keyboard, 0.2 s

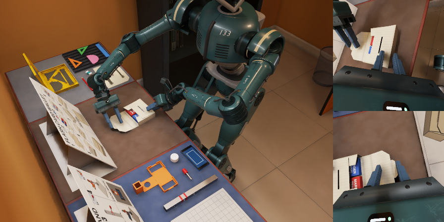R -237 1006 934, 39 76 -52, -79 -2 -62, 41. L -78 998 1021, -71 68 19, 65 54 53, 25. Base. Camera 1032, 0 71 71, 100 1 0

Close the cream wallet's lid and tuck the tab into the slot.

R> d4 f2 w4 k3 j4 x1 L> x1
